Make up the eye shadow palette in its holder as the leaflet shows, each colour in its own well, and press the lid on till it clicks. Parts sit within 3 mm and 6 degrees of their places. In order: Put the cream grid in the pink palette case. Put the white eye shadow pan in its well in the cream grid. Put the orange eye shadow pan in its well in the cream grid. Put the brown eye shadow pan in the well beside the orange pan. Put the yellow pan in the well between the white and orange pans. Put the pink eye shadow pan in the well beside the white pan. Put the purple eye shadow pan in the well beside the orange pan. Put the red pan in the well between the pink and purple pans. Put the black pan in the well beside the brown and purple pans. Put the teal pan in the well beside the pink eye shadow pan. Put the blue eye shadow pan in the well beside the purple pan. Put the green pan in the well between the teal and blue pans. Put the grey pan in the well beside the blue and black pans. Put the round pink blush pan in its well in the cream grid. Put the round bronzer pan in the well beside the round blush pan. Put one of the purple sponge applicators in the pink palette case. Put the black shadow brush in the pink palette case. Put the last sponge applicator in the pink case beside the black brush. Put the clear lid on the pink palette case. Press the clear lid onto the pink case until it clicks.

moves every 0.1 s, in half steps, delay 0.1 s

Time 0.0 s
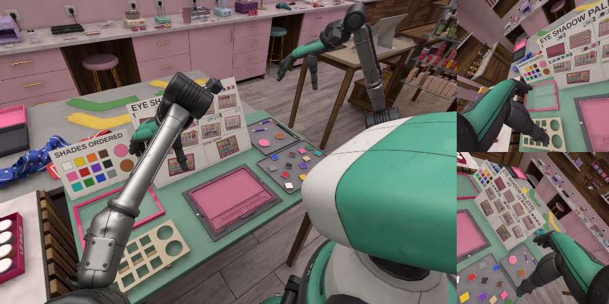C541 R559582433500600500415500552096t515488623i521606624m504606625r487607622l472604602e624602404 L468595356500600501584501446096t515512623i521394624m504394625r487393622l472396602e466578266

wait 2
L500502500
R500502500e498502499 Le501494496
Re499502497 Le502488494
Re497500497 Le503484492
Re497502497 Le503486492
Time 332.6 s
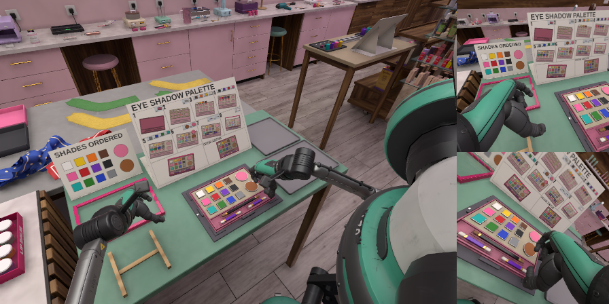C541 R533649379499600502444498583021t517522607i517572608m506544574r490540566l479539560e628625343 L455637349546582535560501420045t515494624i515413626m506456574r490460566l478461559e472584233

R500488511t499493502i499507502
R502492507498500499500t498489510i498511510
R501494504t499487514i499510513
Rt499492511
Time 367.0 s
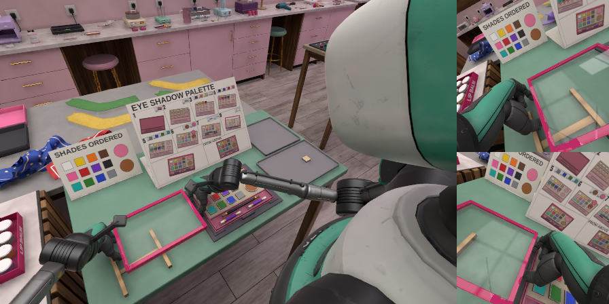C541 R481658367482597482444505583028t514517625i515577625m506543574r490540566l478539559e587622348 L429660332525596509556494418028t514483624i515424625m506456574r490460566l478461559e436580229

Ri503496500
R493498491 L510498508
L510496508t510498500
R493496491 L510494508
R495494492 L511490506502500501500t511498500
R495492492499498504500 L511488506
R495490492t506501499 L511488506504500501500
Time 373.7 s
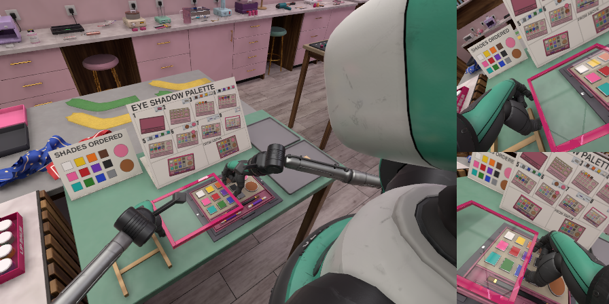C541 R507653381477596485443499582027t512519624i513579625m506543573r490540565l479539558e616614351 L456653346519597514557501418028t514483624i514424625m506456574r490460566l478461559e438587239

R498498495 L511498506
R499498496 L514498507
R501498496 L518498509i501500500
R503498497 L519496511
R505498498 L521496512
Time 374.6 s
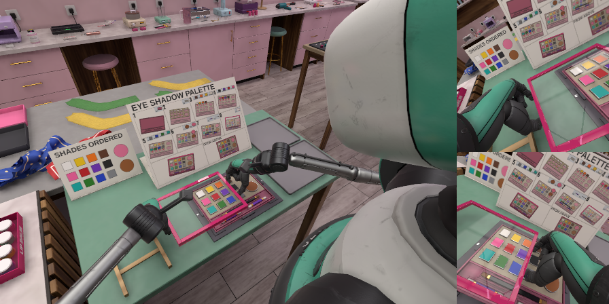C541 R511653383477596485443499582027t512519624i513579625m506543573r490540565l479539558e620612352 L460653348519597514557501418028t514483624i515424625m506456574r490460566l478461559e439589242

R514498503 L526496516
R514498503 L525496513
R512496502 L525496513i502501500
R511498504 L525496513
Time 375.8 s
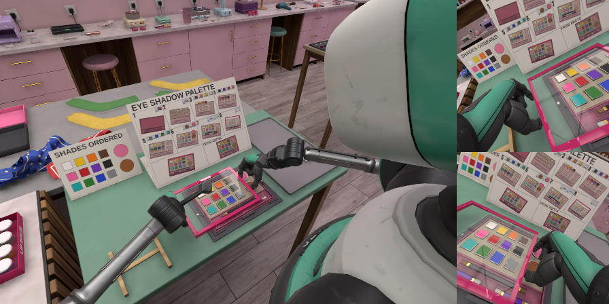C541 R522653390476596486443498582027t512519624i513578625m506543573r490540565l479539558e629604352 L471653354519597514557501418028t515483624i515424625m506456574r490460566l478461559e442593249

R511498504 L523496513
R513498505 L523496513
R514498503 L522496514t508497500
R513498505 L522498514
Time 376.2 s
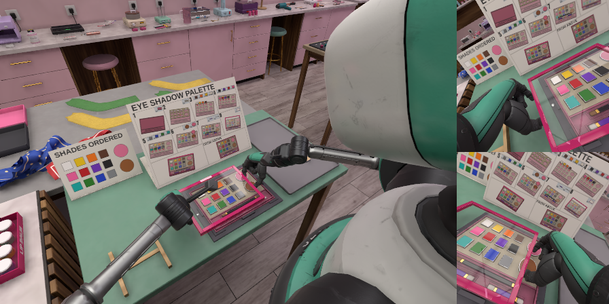C541 R526653392476596486443498582027t512519624i513578625m506543573r490540565l479539558e632601353 L474653356519597514557501418028t515483624i515424626m506456574r490460566l478461559e443594252

R513498505 L523498513i500500499
R513498505 L523498513
R513498505 L523496513502500501500
R513498505 L523496513
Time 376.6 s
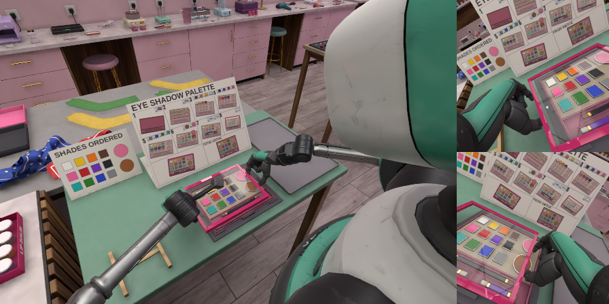C541 R529653394476596486443498582027t513519624i513578625m506543573r490540565l479539558e635598353 L478653358519597514557501418028t515483625i515424625m506456574r490460566l478461559e444595255

R515500505 L523496513
R515498505 L523498513
R513498505 L521498512
R511500504 L521500512
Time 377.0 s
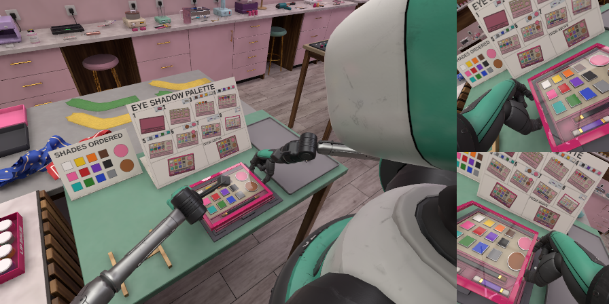C541 R532653395476596486443498582027t513519624i513578625m506543573r490540565l479539558e637594354 L481653360518597514557502418028t515483625i515424625m506456574r490460566l478461559e445596258

R508502503 L519500511
R506504500 L516502510
R503504499 L516502510
R499504497 L514504507t507497500
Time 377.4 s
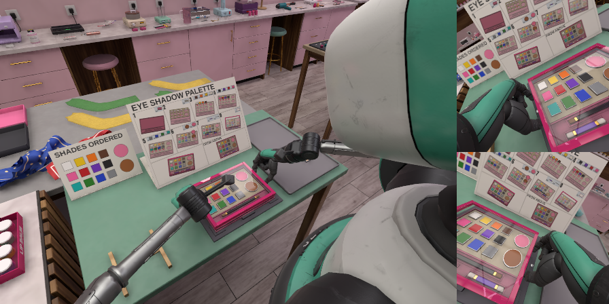C541 R535654397476596486443498582027t513519624i513578625m506543573r490540565l479539558e639592354 L484654362518597514557502418028t515483625i515424625m506456574r490460566l478461559e447597260

R498506495 L512504507
R496506494 L509504505
L509504505
R494502494 L509502503t509497500
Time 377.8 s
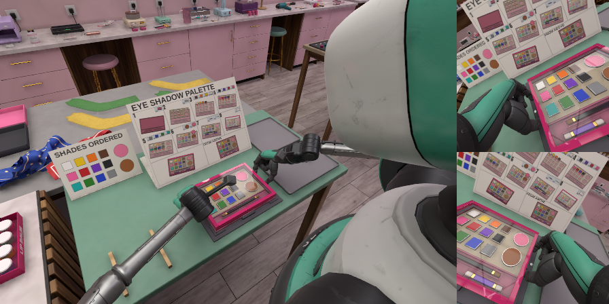C541 R536655397476596486443498582027t513519624i513578625m506543573r490540565l479539558e639592353 L484655362518597514557502418028t514483624i515424625m506456574r490460566l478461559e448597261

L509500503
R495500492 Li501500501
hold
hold
R492498493 L511496506
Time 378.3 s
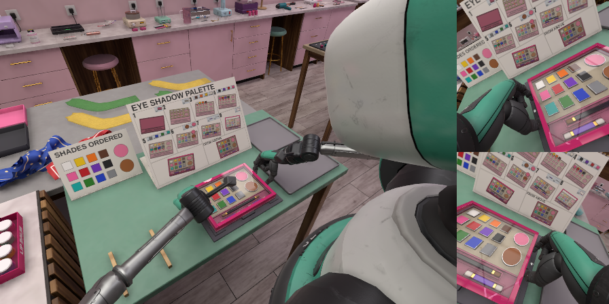C541 R536656397476596486443498582027t513519624i513578625m506543573r490540565l479539558e639593353 L484656362518597514557502418028t514482624i515423626m506456574r490460566l478461559e448598261

Li501501499
Li502501499
Lt510497499
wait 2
R495498492499498502500
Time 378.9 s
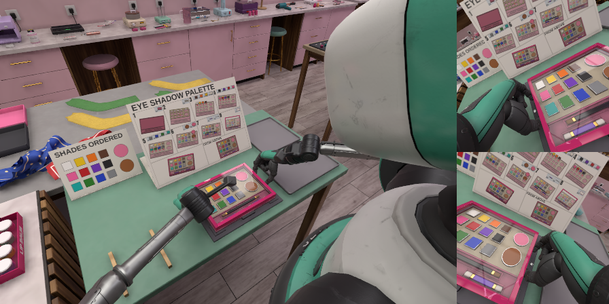C541 R536656397476596486443498582027t512519624i513578625m506543573r490540565l479539558e638593353 L484656362518597514557502418028t514482624i515424625m506456574r490460566l478461559e448598261

hold
Lt510497500
hold
R493500491 L509498503i501501501
R495502492 L509500503
R495504492 L511502504
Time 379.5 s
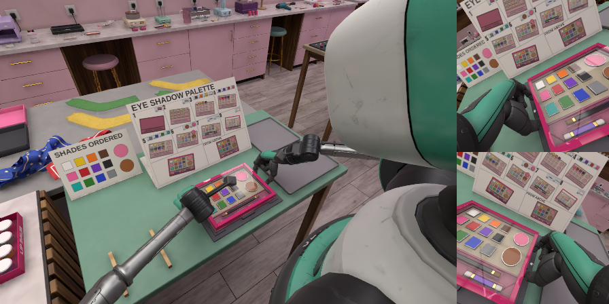C541 R536656397476596486443498582027t512519624i513578625m506543573r490540565l479539558e639593353 L484656362518597514557502418028t514482624i515424625m506456574r490460566l478461559e448598261

R494504494
L511500504t511497501
R494502494 L511502504
L509502505
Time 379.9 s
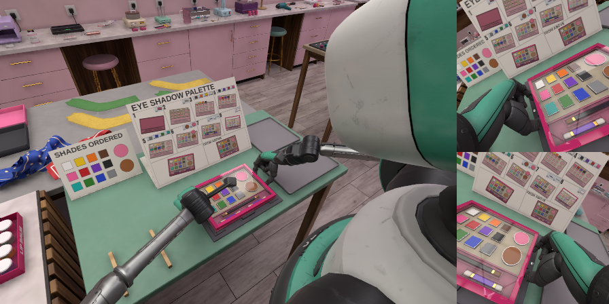C541 R536657397476596486443498582027t512519624i513578625m506543573r490540565l479539558e638593353 L485657362518597514557502418028t514483624i515424626m506456574r490460566l478461559e448598261

R495502492
R493502491 L511502506
R495504492 Li500500499
R500500500500500500500 L500500500500500500500t510497499
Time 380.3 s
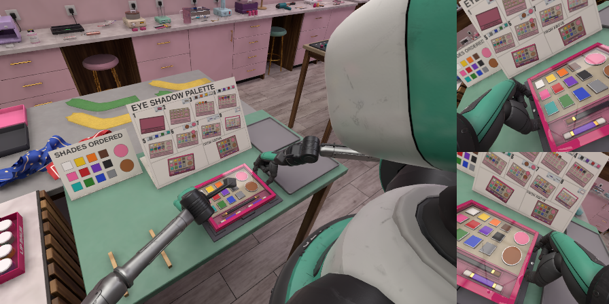C541 R536657397476596487443497582027t512519624i513579625m506543573r490540565l479539558e638594353 L484657362518597515557502418028t514483625i515424626m506456574r490460566l478461559e448598261

hold
Lt509497499
hold
hold
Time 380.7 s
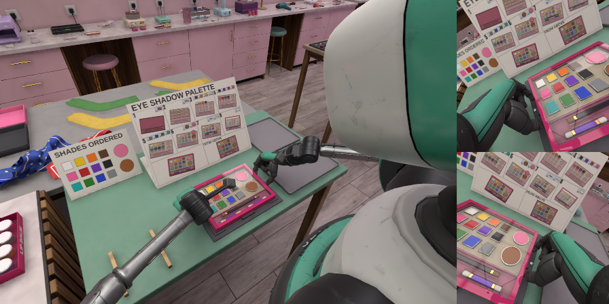C541 R536657398476596487444497583027t513518624i514578625m506543573r490540565l479539558e638594353 L484658362517597514557502418028t517483624i515424625m506456574r490460566l478461559e448598261

Lt506497500
R497500497 L505498504
R495500496 L507498505t505497500
R496500494 L507498505
R496498494 L507498505t506498500
R494498494 Lt506498500i500499501
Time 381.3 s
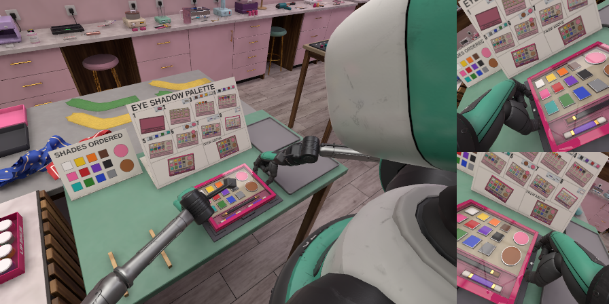C541 R536657398476596487444497583027t513518624i514578625m506543573r490540565l479539558e638594353 L484658362517597514557502418027t515482624i515424625m506456574r490460566l478461559e448598261

R493500495 L506498506
R493498495498498499500 L506498506499500497500
R493500495496498499500
L506498506
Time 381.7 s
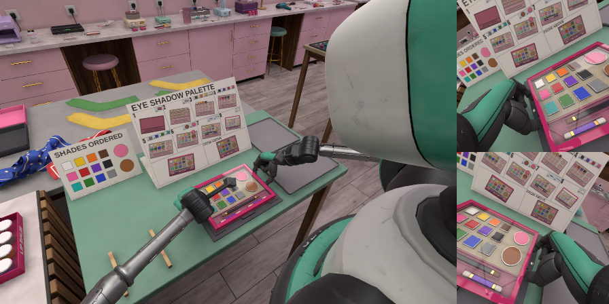C541 R536657398477596487443498582027t513519624i514578625m506543573r490540565l479539558e638594353 L484658362518598513557501418027t514482624i515424626m506456574r490460566l478461559e448598262

R493500495 L507500505
R494500494
R494502494 L507500505
hold
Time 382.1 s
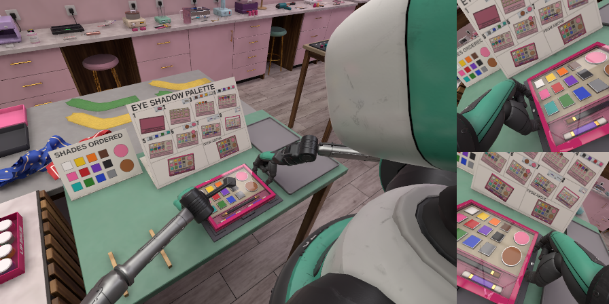C541 R535658398478596486444499583027t512519624i513578625m506543573r490540565l479539558e637594353 L484658363518598513557501418028t514483624i515424626m506456574r490460566l478461559e448598262

hold
Li500499499
Lt508498500
hold
L509498505
hold
Li501499501
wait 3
Lt509498500
R492500493 L509500505i501499500
hold
L509500503t509497500
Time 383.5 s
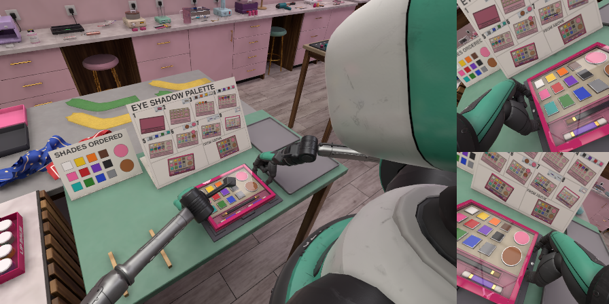C541 R535658398478596486444499583027t512519624i513578625m506543573r490540565l479539558e637595353 L484658363518598513557501418028t514483624i515424625m506456574r490460566l478461559e449598262

R493502491
L509502503
hold
R493504491 Lt510498500i502499500
L511502506
L511504506
hold
R494504494 Li501499501
L509502503
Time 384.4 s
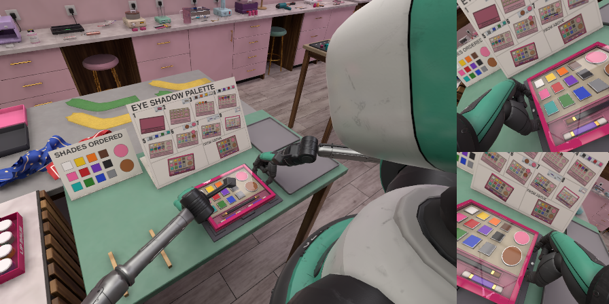C541 R535658398478597486444499583027t512519624i513578625m506543573r490540565l479539558e637595353 L484658363518598513557501418028t514482624i515423625m506456574r490460566l478461559e449598262

Li501500501
R493504491 L511504506t510498501
L511504506
hold
R494504494 L509504503t510498500
Li501500500
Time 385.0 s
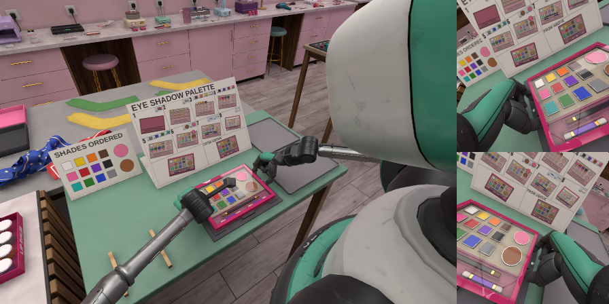C541 R535658398478597486444499583027t512519624i513578625m506543573r490540565l479539558e637595353 L484658362518598513557501418027t514482625i515424626m506456574r490460566l478461559e449598262

hold
Li501500499
Lt510499500
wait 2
L509502505
R495502492 L509500505
R495500492 Li500500501
L509498503
hold
R495500492 L512500502
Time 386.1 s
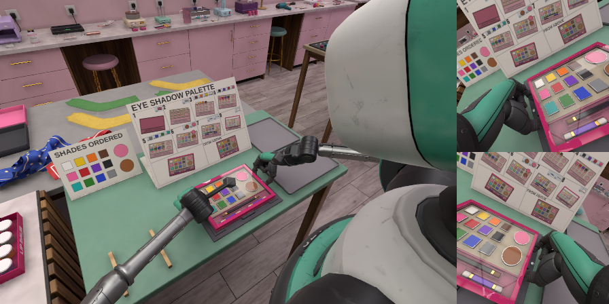C541 R535658398478596486444499583027t512519624i513578625m506543573r490540565l479539558e637595353 L484658362518598513557501418028t514483624i515424626m506456574r490460566l478461559e448598262

R495500490
hold
hold
hold
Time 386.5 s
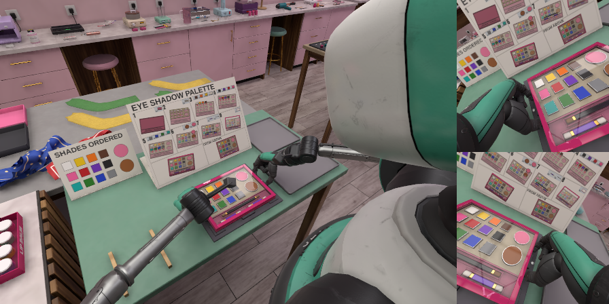C541 R536658397478597486444499583027t512519624i513578625m506543573r490540565l479539558e638594353 L484658362518598513557501418028t514482624i515424625m506456574r490460566l478461559e448598262

Li501500499
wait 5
Lt509500500
Li500501501
Lt509500499
Li501501501
R496500492 L510500502
R496500494 L508500501
R498500495 L506498500
R499500496 L504498499t509499501
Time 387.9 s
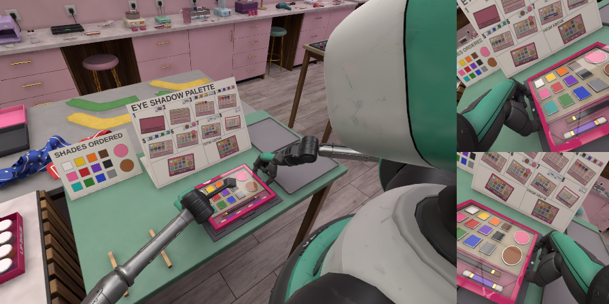C541 R536658397478596486444499583027t512519624i513578625m506543573r490540565l479539558e638594353 L484658362518598513557501418028t515483623i515424626m506456574r490460566l478461559e448598262

R501500498 L504498501
R501498498 L502498501i500500499
R503498499t502499500i501498500 L500498500t508503500i500496499
R504498499t502496500i501501500r500500501l500500501 L498498499t507509500i500491499
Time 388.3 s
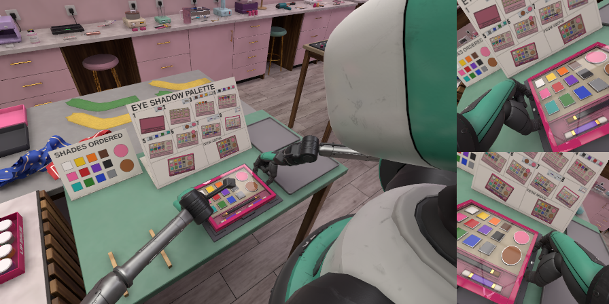C541 R536658398477596486443499582027t513519624i514578626m506543573r490540565l479539558e638594353 L484658362518597513557501418028t516483624i516424626m506456574r490460566l478461559e448598261

R506498502t502492500i501504500m500500501 L499496497t506510500
R506496502t501491500i500506500 L499494497t505510500
R503494503t501492500i500505500 L499494497t503508500
R501492504503500499500t500496500 L499492502497498501500t501506500i499500501
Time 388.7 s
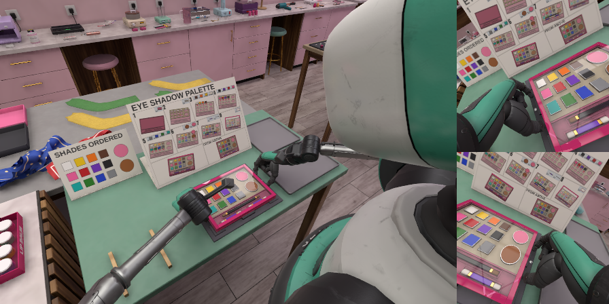C541 R537657398477596485443499582035t515513624i515582626m506543574r490540566l478539559e639592353 L483658362518597514557501418039t520490624i516416625m506456574r490460566l478461559e448598261

R499492504504502495500t500499500 L499490504496500505500t500504500
R497488501505502491500 L501486504495500507500t499502500
R496484499506500489500 L501484504495500509500t499500500
R496484499509500488500 L504484506495500509500t498499500
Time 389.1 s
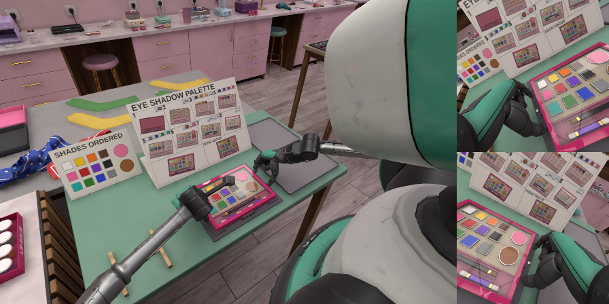C541 R537656399480597488444499583040t515509624i515584626m506543574r490540566l478539559e638593354 L483656362516598512557501418044t519495625i515415626m506456574r490460566l478461559e448597262

R492488497509500486500 L507488505492500510500t498497500
R489492494509502486500 L511492506491500512500t497496500
R486496493507502486500 L512494509492502510500
R484498492507500488500 L513500511495502509500
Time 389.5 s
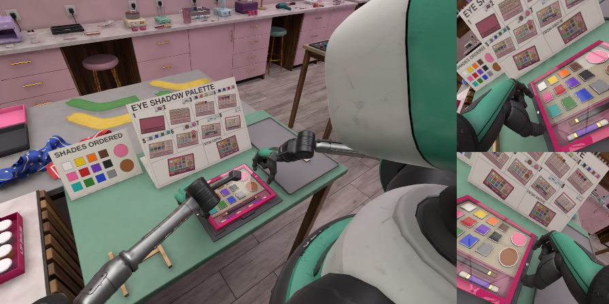C541 R536653398489599494444499583040t515509624i515584626m506543574r490540566l478539559e635595355 L484653363509599507557501418042t516493625i515416626m506456574r490460566l478461559e449595267

R486500493505500491500 L512502509495500507500
R489502494504500495500 L510502508
R493502495 L505500504499500502500
L504500501
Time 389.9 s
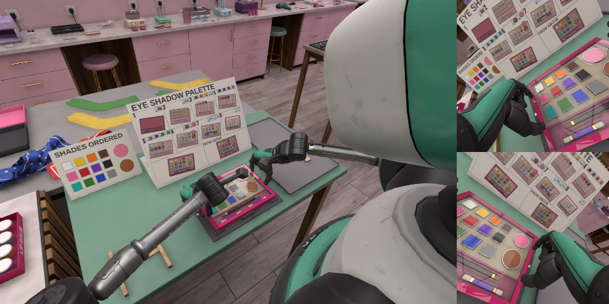C541 R533653397496600498444500583040t515509624i515584626m506543574r490540566l478539559e631599355 L486653365504600503556501417040t515491625i515416626m506456574r490460566l478461559e451595272

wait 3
Lt500499500i501501500
Lm500500499r500500499l501500499
Lm500500498r500500498
Lt500499500i500501500l500500498
Lm500500498
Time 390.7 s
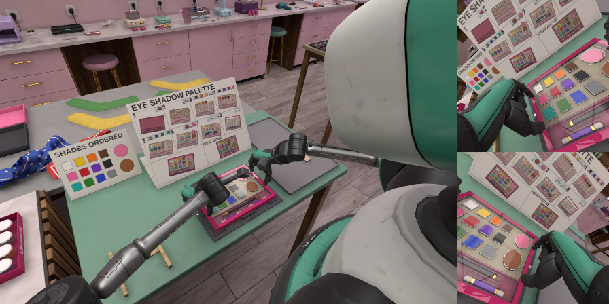C541 R533653397496600498444499583040t515509624i515584626m506543574r490540566l478539559e631600355 L487653365504600504556501417040t515491625i515416626m506456574r490460565l479461559e451595272

Lt500499500
R500502500 L500502500t500499500i500502500r500499499
R500508500 L500508500
R498512499 L500514500
R498514499 L498516499
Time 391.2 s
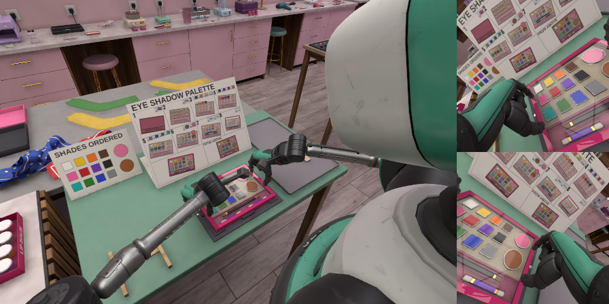C541 R533654397496600498444499583040t515509624i515584626m506543574r490540566l478539559e631600355 L487654365504600504556501417039t515490624i515417626m506456571r490459563l478461557e452595272

R498518499 Li500501500
R498516499 Lm500500501r500500501
Rt501500501i501500500 L498516499497500501500i500501500l500500501
hold
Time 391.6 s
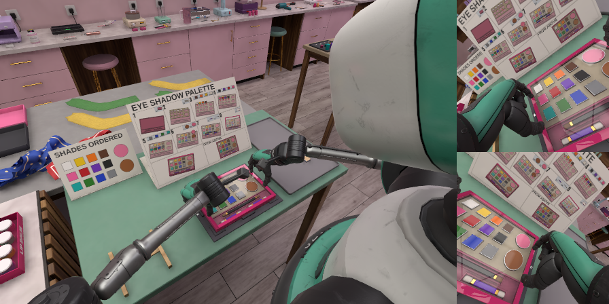C541 R532655397496600498444499583040t514509624i514584625m506543574r490540566l478539559e630601355 L487654365504600504556501417039t515490624i515416626m506456572r490459564l478461557e452595272

Rt502501501
Lm500500501
Lr500500501
R500514500t503500500 L498518499t501500500
hold
L498516499
R500516500t504501500
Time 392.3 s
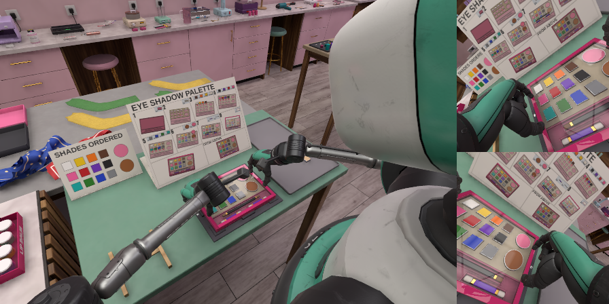C541 R532655397496600498444499583040t514509624i515584625m506543574r490540566l478539559e630601355 L487654365503600504556501417039t515490624i515417625m506456573r490459565l478461558e452595272

Li501500500l501500501
hold
hold
Ri500499500
Rt504501501
hold
Rt505502501
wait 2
R501508498 L501510498
R501500498 L501504498
R500496500t505501500 L498498499
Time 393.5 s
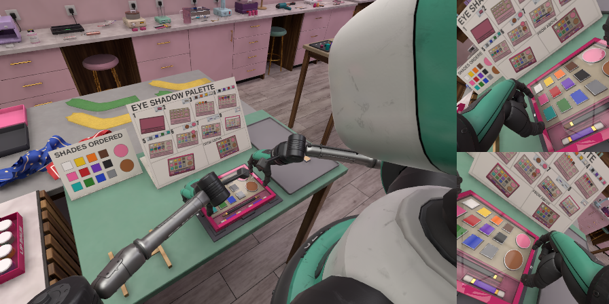C541 R533654397496600498444500583039t514510625i515585625m506543574r490540566l478539559e630601355 L487654365503600503556501417039t515490624i515416625m506456573r490459565l479461559e452595272

R500492500 L498494499
R504490501499500502500t499499499 L499492497503500497500t500501500i500499500m500500501r500501501
R509490503498500506500t497499500i500501500 L498492495505500493500
R499500497500500500500t497499500 L500502500499500502500m500500501
